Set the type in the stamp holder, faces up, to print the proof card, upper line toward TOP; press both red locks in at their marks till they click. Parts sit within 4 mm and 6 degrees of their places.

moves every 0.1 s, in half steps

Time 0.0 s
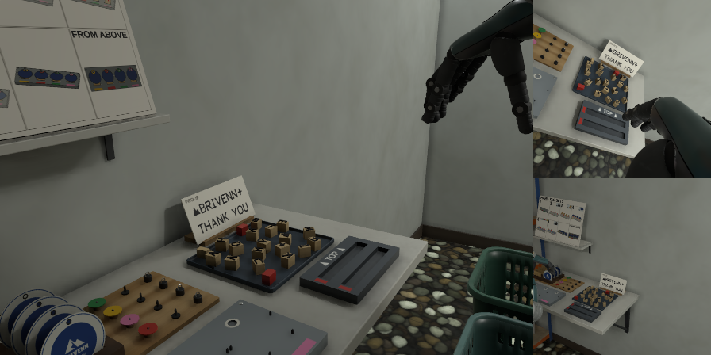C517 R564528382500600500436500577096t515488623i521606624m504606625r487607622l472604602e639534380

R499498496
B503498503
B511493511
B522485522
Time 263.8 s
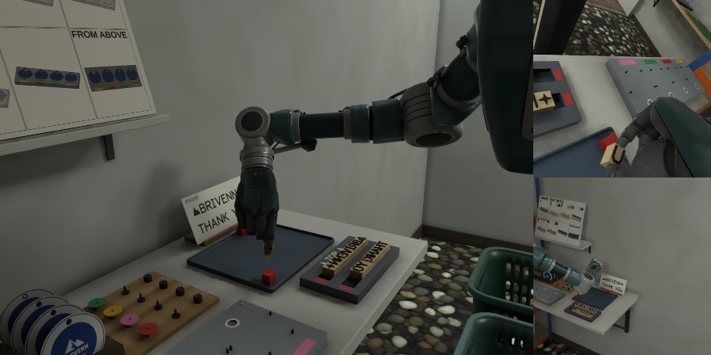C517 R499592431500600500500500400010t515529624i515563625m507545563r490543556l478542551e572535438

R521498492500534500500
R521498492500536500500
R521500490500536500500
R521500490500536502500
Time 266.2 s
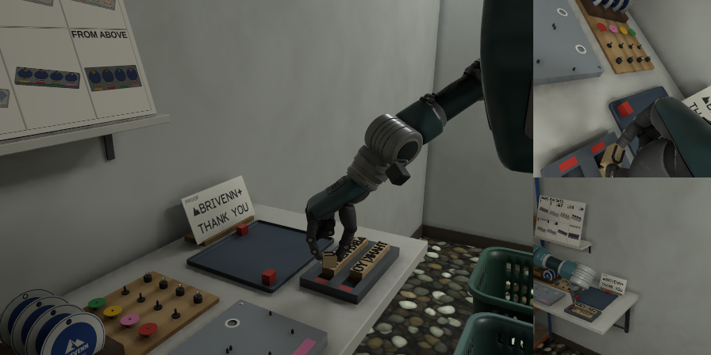C517 R526592421500600502400500504010t515529624i515563625m507545563r490543556l478542551e618502439

R521500490500536500500
R519500491500536500500
R519500491500536500500
R521498490502536500500
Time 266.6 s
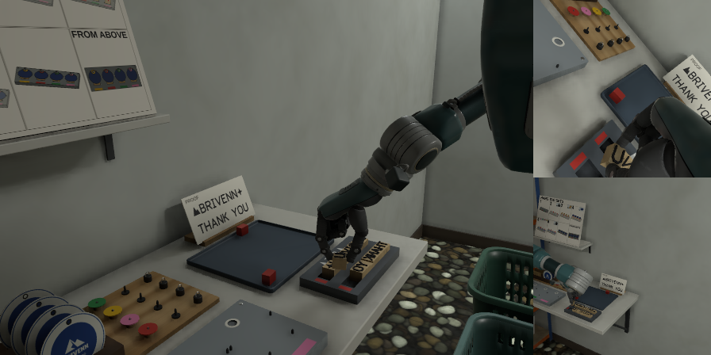C517 R530592419500600501405500530010t515529624i515563625m507545563r490543556l478542551e623506435

R523498490502536500500
R523498490500536500500
R519502493500534500500
R515510491502528500500
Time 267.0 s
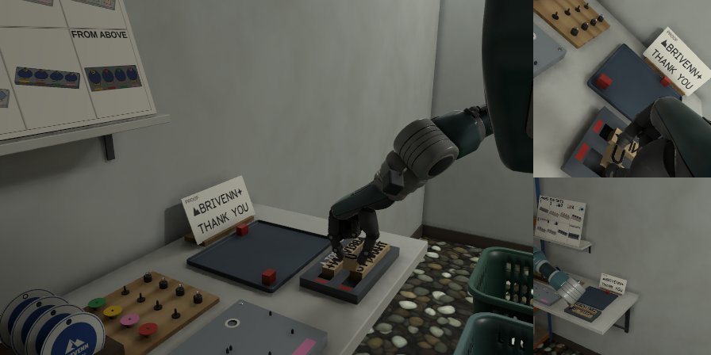C517 R534592418501600501414500551010t515529624i515563625m507545563r490543556l478542551e630514427

R509518492502520500500
R503524495
R500522498
R500514498t502510497i501492498
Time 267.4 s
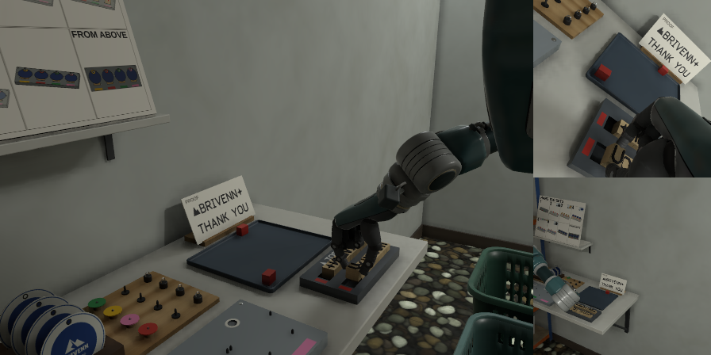C517 R536596417501600502419500559010t515529624i515563625m507545563r490543556l478542551e632522421

hold
hold
hold
Rt500508498i501491498
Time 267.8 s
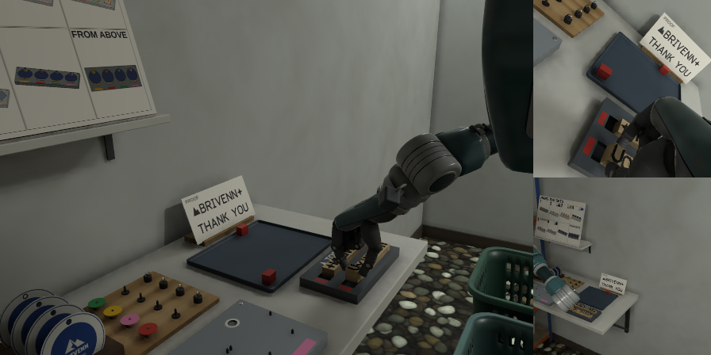C517 R536597417501600502419500559009t516530624i515564625m507545563r490543556l478542551e632522421

R498500498
hold
R498500498
hold
hold
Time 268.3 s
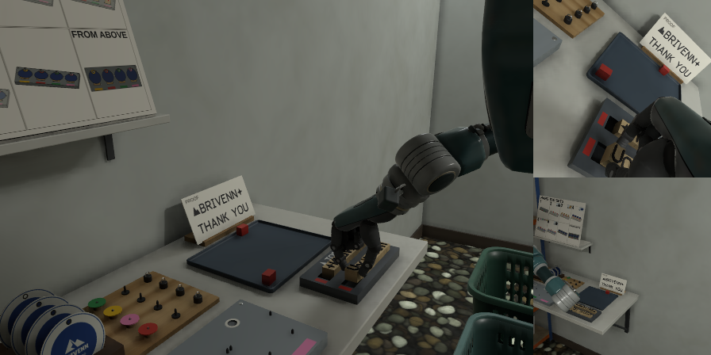C517 R536597417501600502419500559009t516530624i515564625m507545563r490543556l478542551e632522421

R500502500503496504500
R502502502503492506500
R502502502
R500500500500498502500
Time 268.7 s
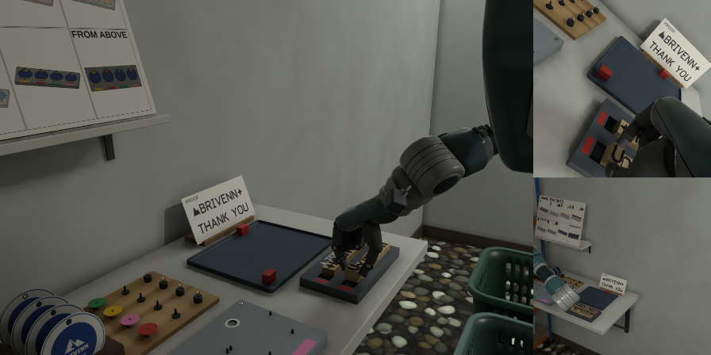C517 R536597418498600503417497556009t516530624i515564625m507545563r490543556l478542551e633521421

hold
hold
hold
R498500498502500500500
R500502498502498500500
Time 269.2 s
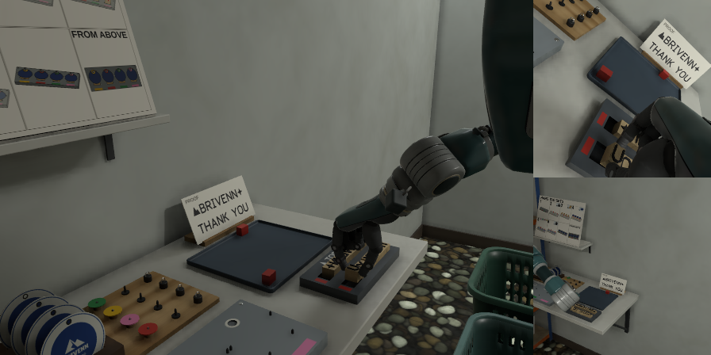C517 R536597418498600503417496556009t516530624i515564625m507545563r490543556l478542551e633521420

R500502498
R500504498t500508498i502490497
R500504498
R500504498
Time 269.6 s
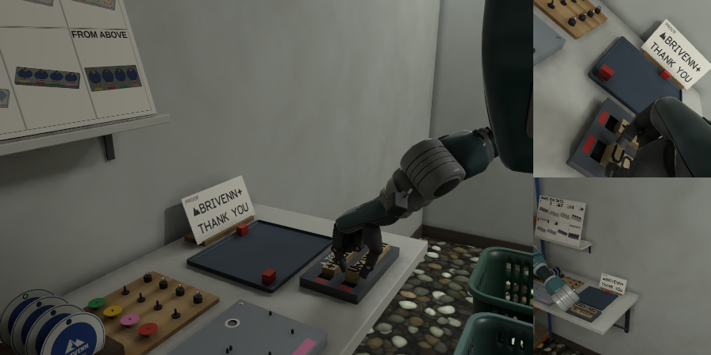C517 R536598418498600504416496555009t516530624i516564625m507545563r490543556l478542551e633521420

R500504498
R500504498e499498504
R500504498e499498504
R500504500e500498502
